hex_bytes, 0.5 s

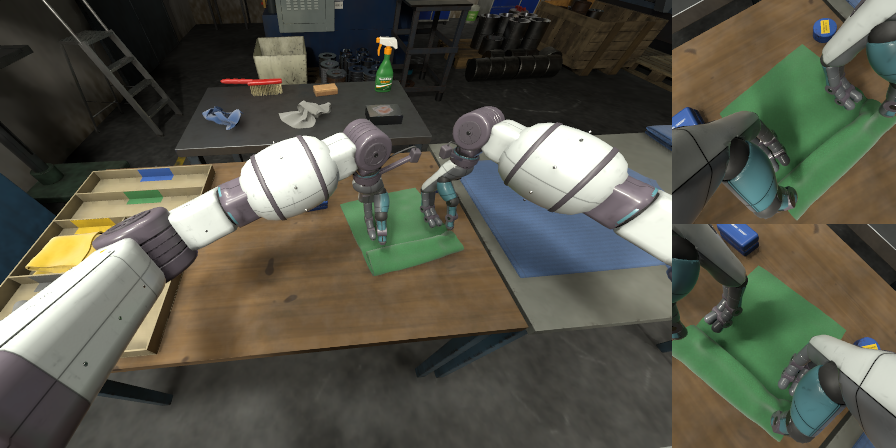R 293 538 453, 17 76 -63, -36 64 68, 35, tips 21 31 153, 30 85 154, 6 86 155. L 117 536 406, 17 76 -63, 3 -64 -77, 34, tips 21 -31 153, 30 -85 154, 6 -85 155. Base. Head -6 50. Camera 1406, 0 77 64, 100 0 0

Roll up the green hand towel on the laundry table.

83F7298493DE73E7F2A437FD7CD7FF8018358008008297FD8388CE87CC2F739812A737FC82D8008017CB8007FF7CC801800800800800800
